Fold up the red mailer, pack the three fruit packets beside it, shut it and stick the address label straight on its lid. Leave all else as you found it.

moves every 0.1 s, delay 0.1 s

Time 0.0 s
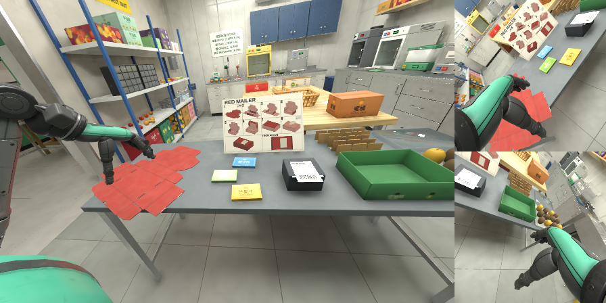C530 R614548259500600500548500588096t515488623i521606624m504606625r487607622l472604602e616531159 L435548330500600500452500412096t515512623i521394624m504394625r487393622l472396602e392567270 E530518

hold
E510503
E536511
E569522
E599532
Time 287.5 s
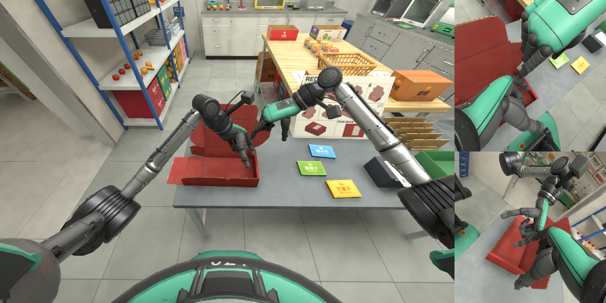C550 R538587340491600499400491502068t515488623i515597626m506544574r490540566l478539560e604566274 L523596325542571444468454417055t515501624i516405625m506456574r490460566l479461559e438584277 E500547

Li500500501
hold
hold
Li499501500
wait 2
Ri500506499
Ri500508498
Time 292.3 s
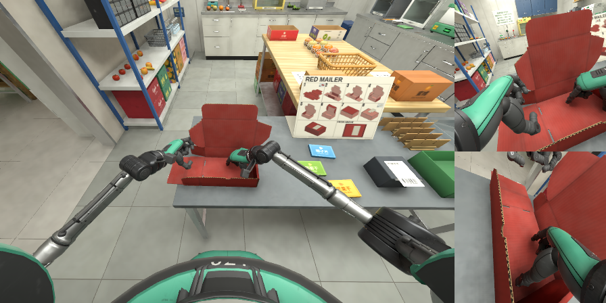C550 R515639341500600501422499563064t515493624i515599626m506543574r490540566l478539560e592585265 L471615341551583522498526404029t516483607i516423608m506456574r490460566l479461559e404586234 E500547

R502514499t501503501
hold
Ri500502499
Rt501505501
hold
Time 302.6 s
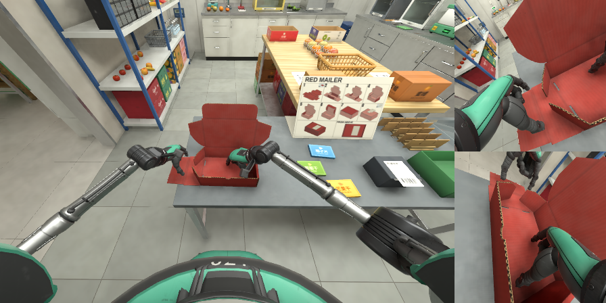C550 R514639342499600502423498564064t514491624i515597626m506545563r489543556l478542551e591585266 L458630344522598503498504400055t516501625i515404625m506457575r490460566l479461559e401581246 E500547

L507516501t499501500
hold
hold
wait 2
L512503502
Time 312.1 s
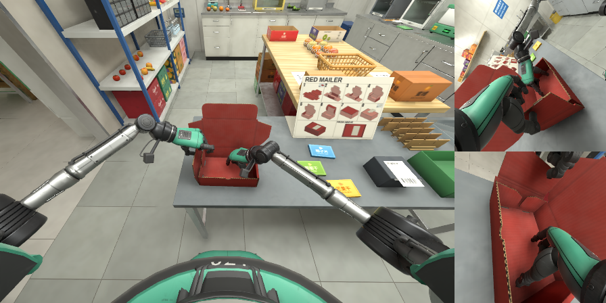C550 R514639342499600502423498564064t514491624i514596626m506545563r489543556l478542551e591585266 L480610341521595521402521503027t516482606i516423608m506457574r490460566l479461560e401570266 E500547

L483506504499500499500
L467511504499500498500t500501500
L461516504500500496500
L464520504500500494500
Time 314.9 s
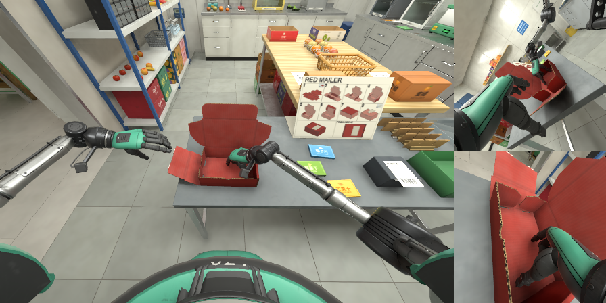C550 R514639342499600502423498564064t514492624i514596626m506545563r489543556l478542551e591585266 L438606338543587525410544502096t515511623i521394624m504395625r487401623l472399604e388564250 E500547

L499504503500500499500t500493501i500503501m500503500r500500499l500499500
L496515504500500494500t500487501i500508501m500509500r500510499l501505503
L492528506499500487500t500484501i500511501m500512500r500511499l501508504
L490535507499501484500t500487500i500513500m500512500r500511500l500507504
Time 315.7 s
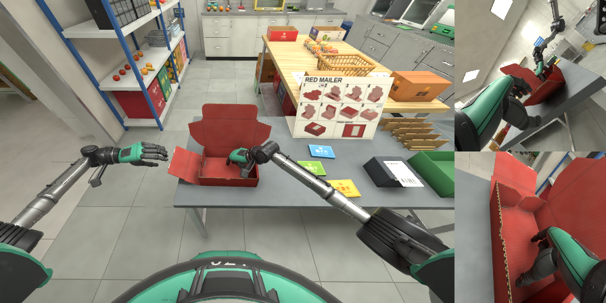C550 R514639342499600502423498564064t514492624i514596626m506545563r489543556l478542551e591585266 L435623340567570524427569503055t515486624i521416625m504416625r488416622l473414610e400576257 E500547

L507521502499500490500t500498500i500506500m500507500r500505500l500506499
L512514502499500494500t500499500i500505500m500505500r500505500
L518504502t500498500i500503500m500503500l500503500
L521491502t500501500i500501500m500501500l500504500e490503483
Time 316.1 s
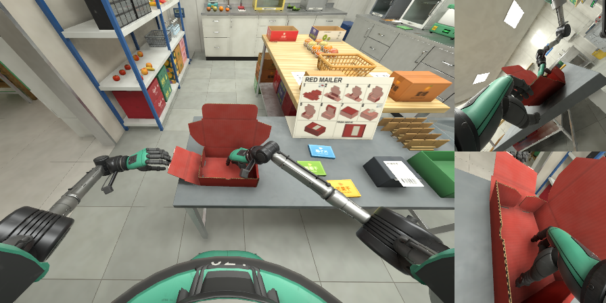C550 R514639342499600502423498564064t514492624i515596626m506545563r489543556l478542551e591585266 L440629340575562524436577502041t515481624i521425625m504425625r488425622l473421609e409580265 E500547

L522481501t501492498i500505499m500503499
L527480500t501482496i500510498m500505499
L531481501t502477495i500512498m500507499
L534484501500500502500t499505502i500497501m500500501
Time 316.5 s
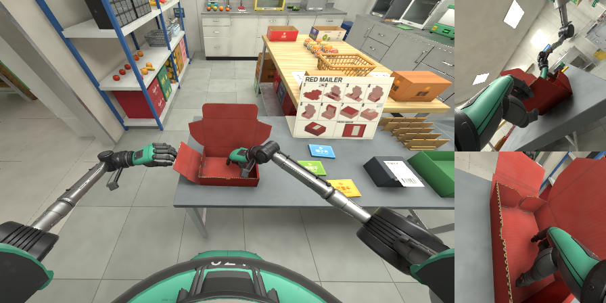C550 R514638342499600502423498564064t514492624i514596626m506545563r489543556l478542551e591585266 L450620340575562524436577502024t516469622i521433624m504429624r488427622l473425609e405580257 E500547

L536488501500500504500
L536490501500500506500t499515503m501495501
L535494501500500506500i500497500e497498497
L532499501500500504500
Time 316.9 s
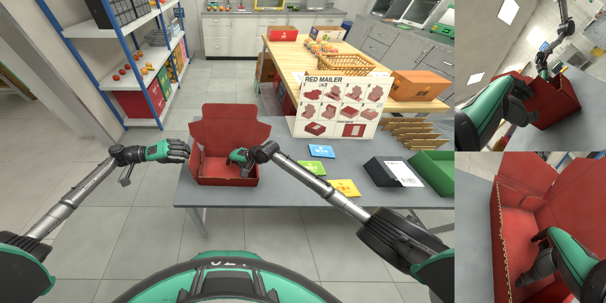C550 R514638342499600502423498564064t514492624i514596626m506545563r489543556l478542551e591585266 L464615339571567524431572502035t515478624i521428625m504428625r488427622l473425609e404581253 E500547

L528504502
L523509502m499501500
L518510502
L512510502500500505500i500498501
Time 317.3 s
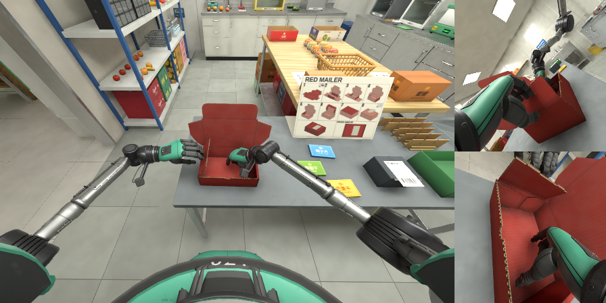C550 R514639342499600502423498564064t514492624i514596626m506545563r489543556l478542551e591585266 L474616339569568524429571503036t515479624i521429625m504426625r488427622l473425609e406583254 E500547

L509508502500500510500i500497501
L506507502500500512500
L505507502500499512500
L504507503500499511500
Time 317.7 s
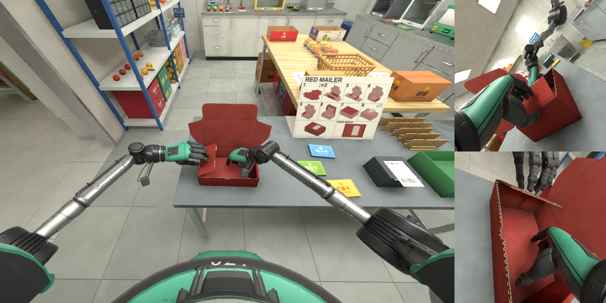C550 R514639342499600502423498564064t514492624i514596626m506545563r489543556l478542551e591585266 L478620339560577524421561503036t515479624i521427626m504427625r488427622l473425609e405582255 E500547

L504507503500500511500
L504507503500500511500
L504507503500500511500
L504507502500500513500e494489509
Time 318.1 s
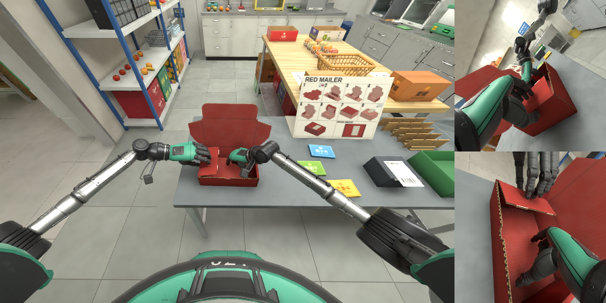C550 R514639342499600502423498564064t514492624i514596626m506545563r489543556l478542551e591585266 L479622339546585525412547503037t515479624i521426626m504427625r488427622l473425609e403579256 E500547

L504507502500500515500i500501500e494487512
L504507502500500517500
L504507503500500517500
L504508503500500515500
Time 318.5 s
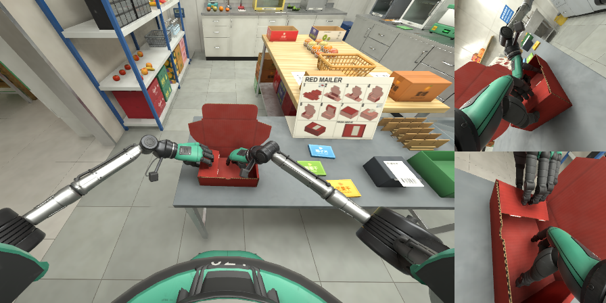C550 R514639342499600502423498564064t514492624i514596626m506545563r489543556l478542551e591585266 L480625339526593525404526503037t515479624i521427626m504427625r488427622l473425609e401574261 E500547

L503510502500500513500i501501500
L502508502500500509500
hold
Li500502499
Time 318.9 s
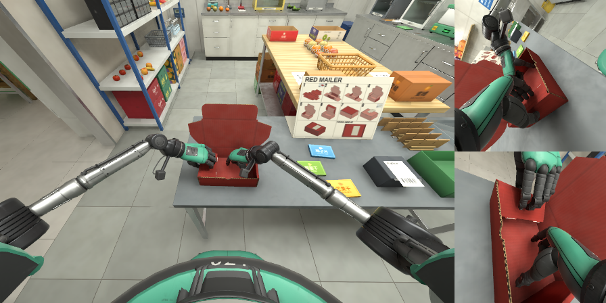C550 R514639342499600502423498564064t514492624i514596626m506545563r489543556l478542551e591585266 L480627339512596526401511503037t515479624i521427626m504427625r488427622l473425609e401572265 E500547

hold
L499504502500500501500
L499508503500500506500i500502500
L498513504500500510500
L497516504500500508500i500502500
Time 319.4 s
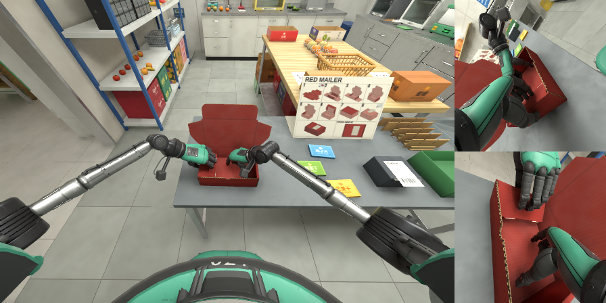C550 R514639342499600502423498564064t514492624i514596626m506545563r489543556l478542551e591585266 L480628339508596526400507503037t515479624i521427625m504427625r488427622l473425609e402572266 E500547

L496516503
L496511502
L498506502
hold
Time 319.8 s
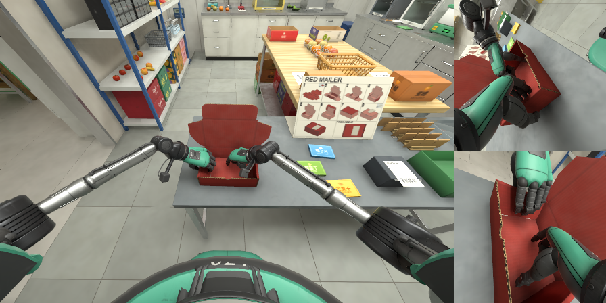C550 R514639342499600502423498564064t514492624i514596626m506545563r489543556l478542551e591585266 L478633339501596526400500503037t515479624i521427625m504427625r488427622l473425609e403573267 E500547

hold
L499502503497500500500t500498500i500500501m500503500r500503500l500502500
L499502503496500500500t500492500i500499500m500508500r500509500l500507500
L499502503495500500500t500488500m500509500r500512500l500511500
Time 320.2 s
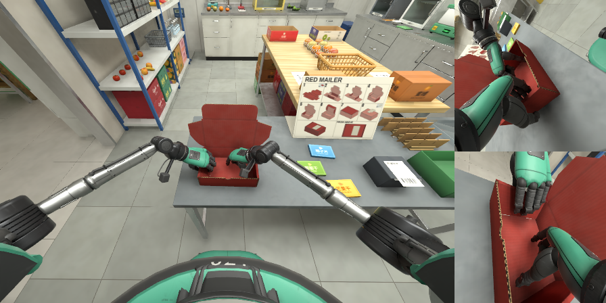C550 R514639342499600502423498564064t514492624i514596626m506545563r489543556l478542551e591585266 L478634339501597525400500503036t515479624i521427625m504428625r488427622l473425609e403573267 E500547

L499503502495500500500t500489500m500499500r500512500l500511500
L498503503495500501500t500497500i500501500m501502499r500501500l500502500
L498502503495500501500t501493497i500506499m501504498r500499499
L498503503495500500500t502479491i499514497m501509497
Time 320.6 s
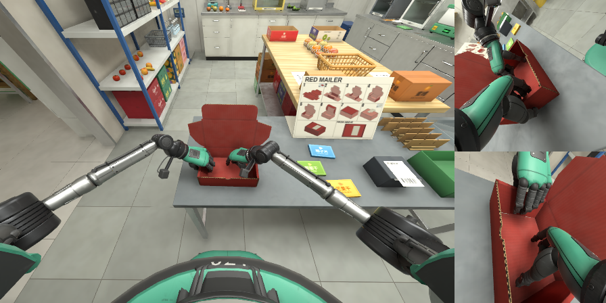C550 R514639342499600502423498564064t514492624i514596626m506545563r489543556l478542551e591585266 L478634339501598520400501503025t515469625i521426625m503431626r487436623l472436610e405573269 E500547

L499503503495500500500t504468484i499519495m500512496r500504499
Lt504471486m500512496r501507498
L500503502t504470486i500517495m500514496l500502500
Lr501507498
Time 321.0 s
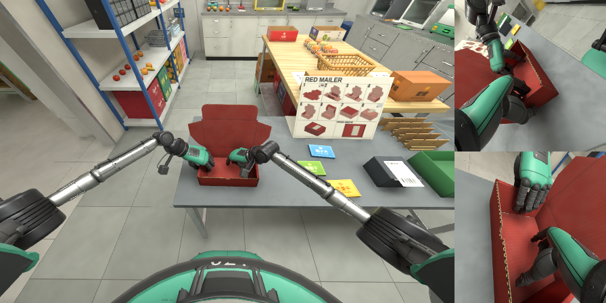C550 R514639342499600502423498564064t514492624i514596626m506545563r489543556l478542551e591585266 L477634339501599513400501503017t515465623i520432624m504433625r487434622l472433610e406573270 E500547

hold
Lt504470485
Lt504469485i499514496m501512497l500502500
hold
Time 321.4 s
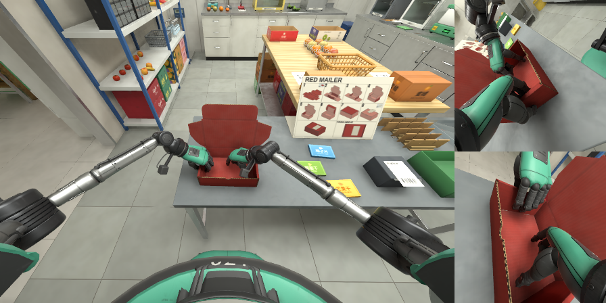C550 R514639342499600502423498564064t514492624i514596626m506545563r489543556l478542551e591585266 L477634339501599513400500503012t515463622i521437624m504437624r488438621l472435610e406573270 E500547

L503502501499500500500t504471486i500512497m500509497r500502500l500503500
Lt504472486i500512496m500510496r500502500l500503500
hold
Lr500503499
Lr500503499
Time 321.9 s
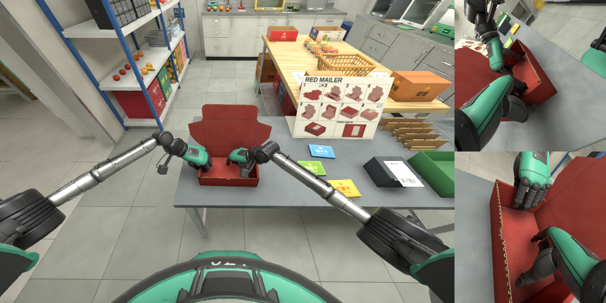C550 R514639342499600502423498564064t514492624i514596626m506545563r489543556l478542551e591585266 L477634339500599513400500503004t515460622i521441623m504441624r488440621l472440610e406573270 E500547

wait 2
R504508498t501517503i501488502
R505497498498501499500t501511502i501494501m500499503r500499502l500500501
R503491499497506501500t502499500i501504499m500498507r501498506l501499503
R501487500496512503500t501486497i501514496m500500508r501496506l501498505 L503501501
R499486500496515504500i500514496m500500506r500498507l501498507
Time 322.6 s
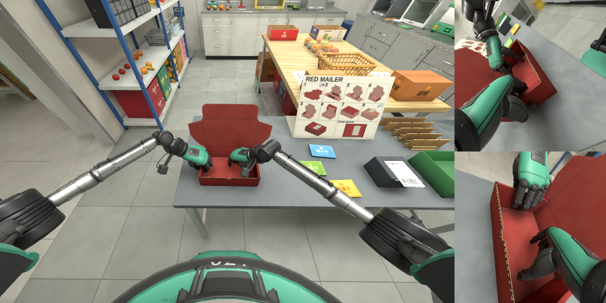C550 R515637340499600499425500566051t515501626i515592627m506544566r490542558l478541552e592585264 L477634338501599512400500503003t515459622i521441623m504441624r488441620l472440610e406573269 E500547

R499486500496515504500i500507498m500500505 Lr500504499
R499486500495515504500r500501503l500499503
R500486500495515504500 Lt503473486
R500487500496515504500
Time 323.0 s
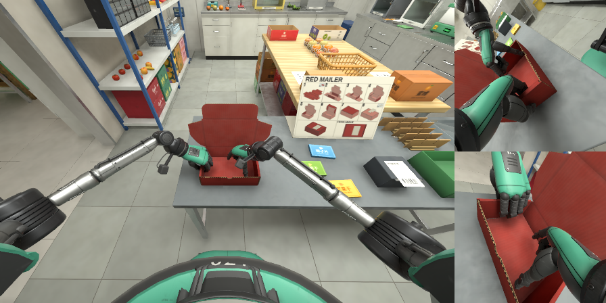C550 R515631340493600494439500580071t515489623i515606624m506543573r490540565l479539559e591586263 L477634339501599513400500503003t515459622i521440624m504441624r487441621l472440610e406573269 E500547

R499488500496515504500 Lr501505498
R499487500495515504500
R499488500495514504500 Lt503474487
R497492500497515505500
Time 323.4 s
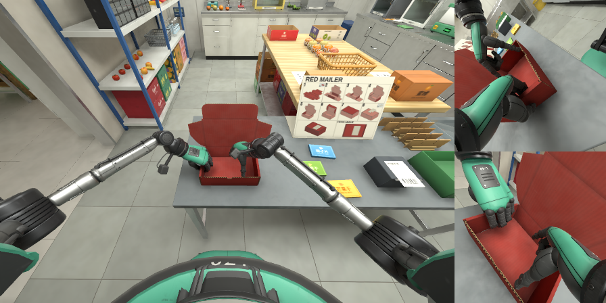C550 R514625340484598489461504592071t515488623i515606624m506543574r490540566l478539559e589588262 L477634339501599513400500503003t515459622i521441624m504441624r488441621l472440610e406573269 E500547

R494497500498517506500
R493500501499518507500
R492501501499518507500
R493501501499518507500
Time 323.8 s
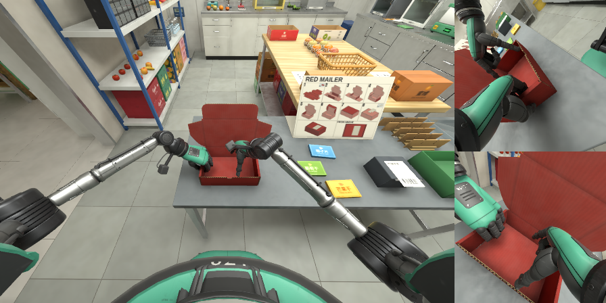C550 R512623340473596491484505599071t515488623i515605624m506543574r490540566l478539559e586591258 L477634339501599512400500503003t515459622i521441624m504441624r488441620l472440610e406573269 E500547

R493500501499518507500
R492500500499518507500
R492501500499518507500 Lt502475488
R492501500500518507500
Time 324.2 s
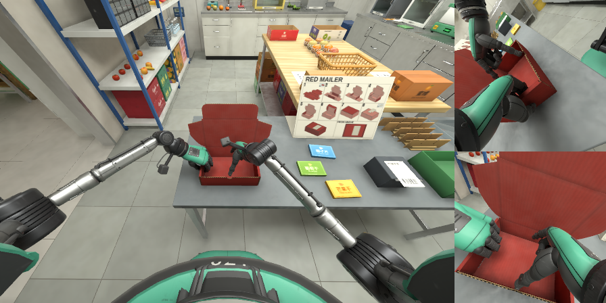C550 R508622341461592498511506599071t515488623i515605624m506543574r490540566l478539559e579595254 L477634339501599512400500503003t515459622i521441624m504441624r488441620l472440610e406573269 E500547

R492501500500517507500
R491500500499517507500e486505495
R491502501499518507500e492502500
R488512499502516508500e496502496
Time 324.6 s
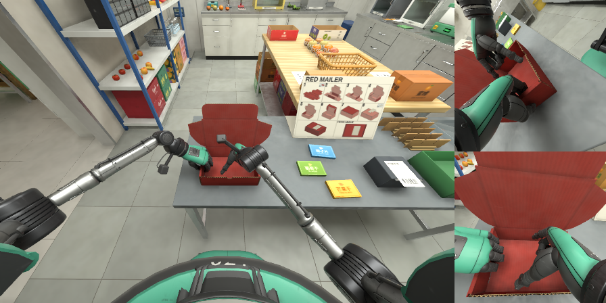C550 R504622341452587509535510593071t515488623i515605624m506543574r490540566l478539559e572598250 L477634339501599513400500503004t515459622i521441624m504441624r488441620l472440610e406573269 E500547

R484522496505514509500e498502490
R483527494506513510500e496503488
R483526496506512510500e495503492 Lr501506497
R482523497503507506500e495501502
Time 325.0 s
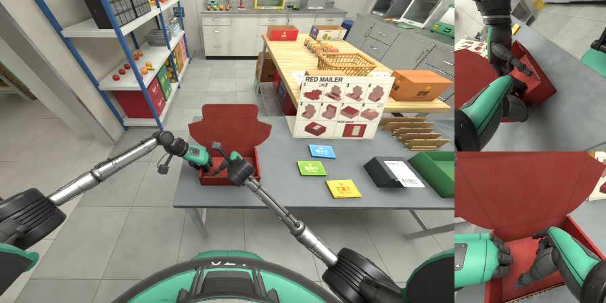C550 R498630341445580525554511584071t515488623i515605624m506543574r490540566l479539559e571599247 L477634339501599512400500503004t515459622i521441624m504441624r488441620l472440610e406573269 E500547

R482518499e496498510
R488511500e497498508
Re499500502 Lt502476489r500505498
hold
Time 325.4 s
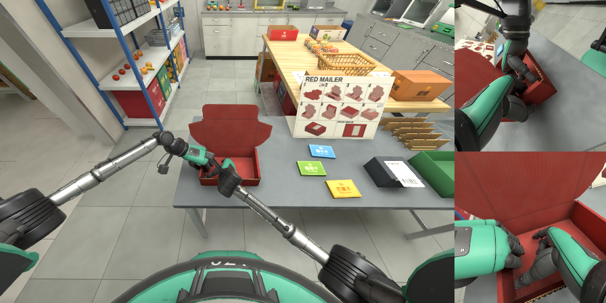C550 R491637340443576530558512581071t515488623i515605624m506543574r490540566l478539559e568599249 L477634339501599512400500504004t515459622i521441624m504441624r488441620l472440610e406573269 E500547

hold
R499501502
R498502504
R498501504 Lt502477489i500511496
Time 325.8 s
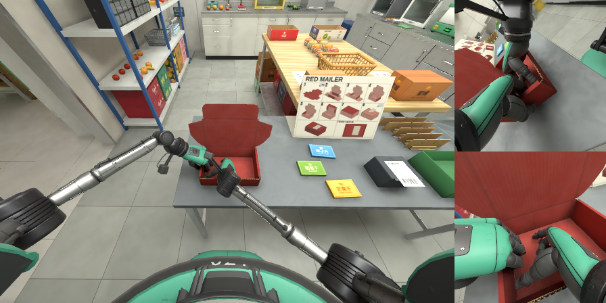C550 R490637341443576530558512581071t514488623i515606624m506543574r490540566l479539559e568599250 L477634339501599512400500504004t515459622i521441624m504441624r488441620l472440610e406573269 E500547

hold
Rt503500500
R499501501
R499502501t504500500
R499504501i499500500
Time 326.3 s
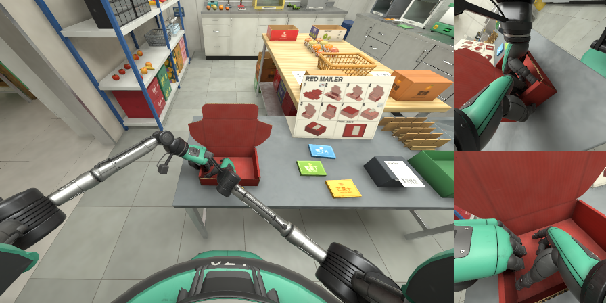C550 R490637342442576530558511581072t513488623i516606624m506543574r490540566l479539559e568599250 L477634339500599512400500503004t515460622i522441624m504441624r488441620l472440610e406573269 E500547

R499505501t504500501
R499506500t505501501
R499507500499501500500 Lt502478490i499510496r501506497
R499507501
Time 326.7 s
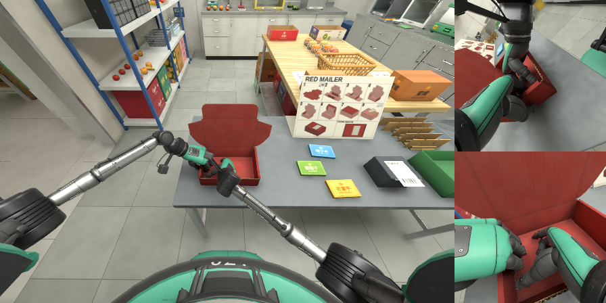C550 R490637342442576531558511581072t514488623i516605624m506543574r490540566l479539559e567599250 L477634339500599513400500503004t515460622i522441624m504441624r488441620l472440610e406573270 E500547

R499507501i497500499
hold
Rt505500500
hold
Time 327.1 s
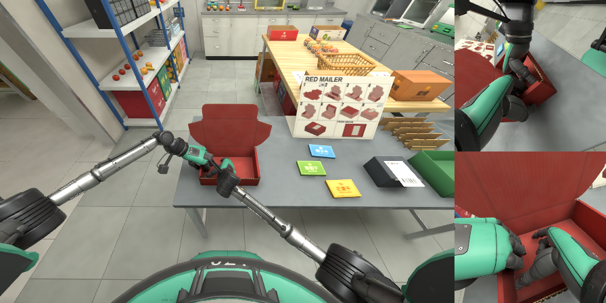C550 R490638342443576532558510581072t514488623i517606624m506543574r490540566l479539559e567599250 L477634339500599513400500503004t515460622i521441623m504441624r488441620l472440610e406573270 E500547

Ri496500500
hold
R499508501
Ri495499499
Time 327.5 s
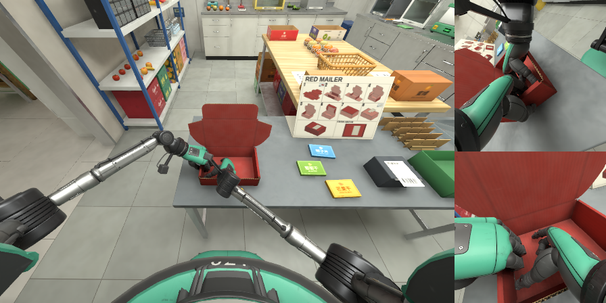C550 R490638342443576532558510581072t514488623i517606624m506543574r490540566l479539559e567599250 L477634339500599513400500503004t515460623i521441623m504441624r488441620l472440610e406573270 E500547

Ri495498499
Rt506500500 Lt502476490i499512496m501511496l500502500
Ri495497500
Rt506501500i495495501
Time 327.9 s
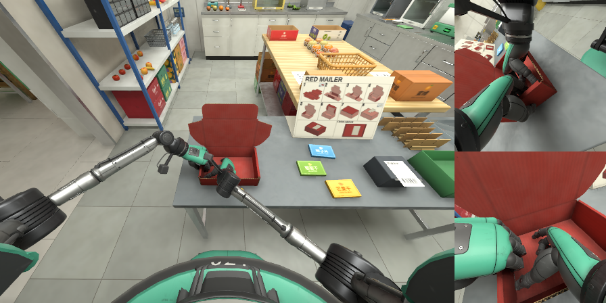C550 R490638342443576532558509581072t514487622i516605623m506543574r490540566l479539559e567599250 L477634339500599513400500503004t515460623i521441624m504441625r488442620l472441610e406573270 E500547

Ri495493502 Lt502478490i500510496r500505497
Rt507501500i495491502 Lt501480492i500509497m500509496
Rt507502500i495489502 Lt501483493i500507498r500504498
Rt507503500i496488502 Lt501484494i500506498m500508497
Ri496488503 Lr500503498
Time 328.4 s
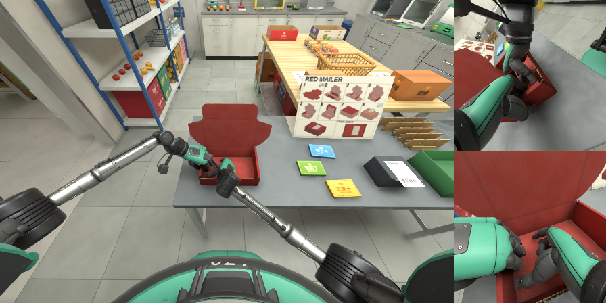C550 R490638342443576533558508581070t516489622i516604624m506543574r490540566l479539559e567599250 L477634339500599513400500503004t515460623i521441624m504442625r488442619l472441610e406573270 E500547

Rt502502501i496487503 Lt501485494r500503499
R498509499t501501500 Li499505498r500502499
Rt496501500
R498509498t500501500 Lt501491497i500503499m501505498r500501499
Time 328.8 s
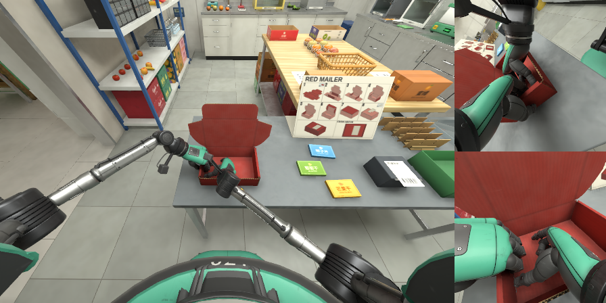C550 R490638343444575534559508581067t518491623i515602625m506543574r490540566l479539559e567599250 L477634339500599513400500503004t515461623i521441624m503442625r488441619l472441610e406573270 E500547

Rt499499501i496489502 L501501502500499500500t500498500i501501500m500501500r500501500
Rt498497501 L502500503500498500500t500501500i501500500m500499500r500499500l500499500
Rt495497500 L502499503t500501500i500499500m500499500r500499500l500498500
Rt500496499 L501492504499498499500t500501500i500498500m500498500r500498500l500497500
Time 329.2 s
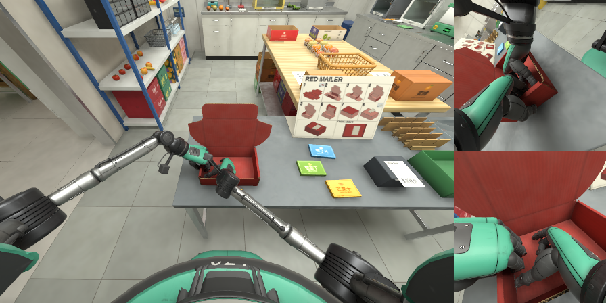C550 R490638343444575534559508580068t515490624i515603625m506543574r490540566l479539559e567599250 L477634339500599512400500502007t515463624i521441624m504441626r488441619l472441610e406573270 E500547

L499475507497499499500t500501500i500497500m500497500r500497500l500497500
L497462509495500500500t500508500i500492501m500493500r500492501l500492500
L494464510492500500500t500512500i500491501m500492500r500491502l500492500
L492475508491500499500t500509500i500494501l500492500
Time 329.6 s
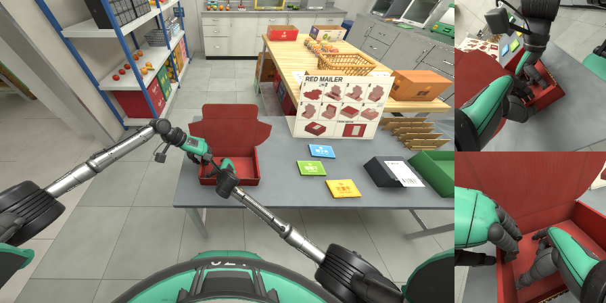C550 R490638343444575534559508580070t514488623i515603625m506543574r490540566l479539559e567599250 L477623342500600508400500501018t515468624i521435625m504435626r488435620l472435610e406570272 E500547

L489488506494500494500i500499500r500498501
Rt503498500 L488498503497500492500t500501500
L491502501499500494500
Ri495489501
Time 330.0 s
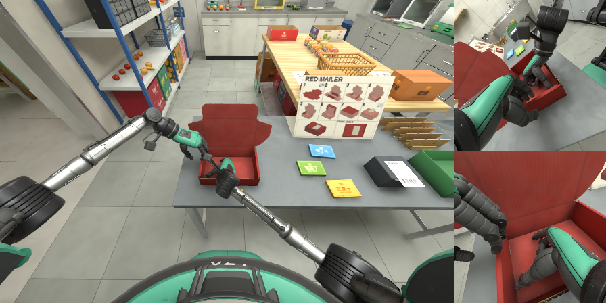C550 R490638343444575534559508580070t514488623i515603625m506543574r490540566l479539559e567599250 L473618343507600500400507501028t515474624i521431625m504431626r488431621l472429610e406568274 E500547

hold
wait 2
R498510498i496488502
L499500500
Rt503499499 L499500499
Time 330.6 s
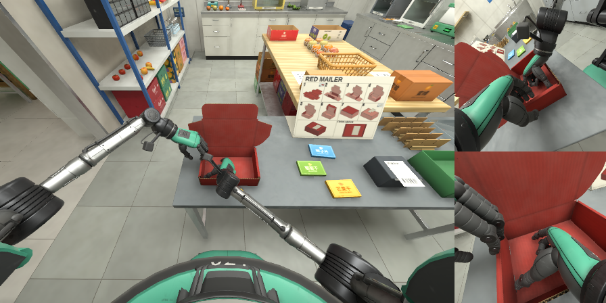C550 R490638343444575534559508581070t515488623i515603624m506543574r490540566l479539559e567599250 L472618343509600500400509501028t515475624i521432625m504431626r488431621l472429610e405568273 E500547

hold
Rt503499500
Rt505499500
hold
